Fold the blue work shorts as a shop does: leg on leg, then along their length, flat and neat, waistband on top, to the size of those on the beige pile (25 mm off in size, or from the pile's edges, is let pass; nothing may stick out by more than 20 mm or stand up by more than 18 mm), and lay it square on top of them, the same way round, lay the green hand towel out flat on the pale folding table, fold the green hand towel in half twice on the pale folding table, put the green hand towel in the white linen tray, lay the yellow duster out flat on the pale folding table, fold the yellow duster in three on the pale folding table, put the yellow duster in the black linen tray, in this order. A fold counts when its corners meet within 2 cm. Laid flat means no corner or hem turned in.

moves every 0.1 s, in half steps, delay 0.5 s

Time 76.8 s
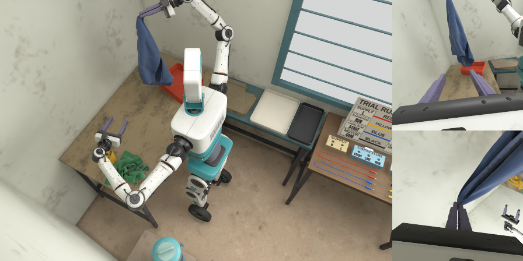C559 R414755579406528482533569435004e529790584 L379845478521524595597509476076e416843360

hold
hold
hold
hold
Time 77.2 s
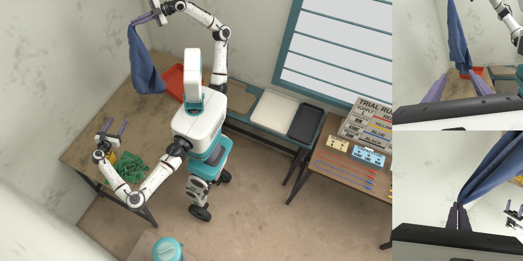C559 R405755564406527480533568435004e525787581 L379844478522519596597501477070e416843359

hold
hold
hold
hold
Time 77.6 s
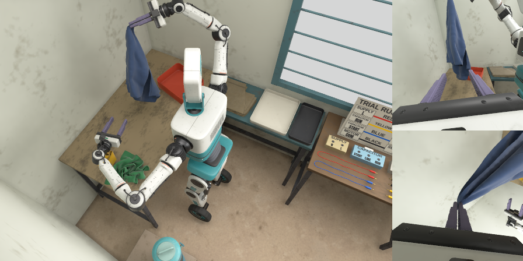C559 R405755564406527480533568435004e525787581 L379844478522519596597501477070e416843359

hold
hold
hold
hold
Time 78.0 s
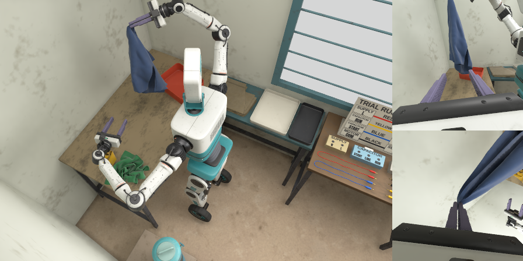C559 R405755564406527480533568435004e525787581 L379844478522519596597501477070e416843359

hold
hold
hold
hold
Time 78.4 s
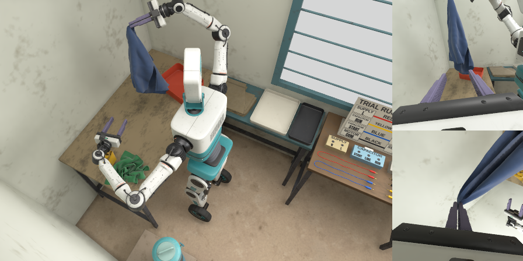C559 R405755564406527480533568435004e525787581 L379844478522519596597501477070e416843359

hold
hold
hold
hold
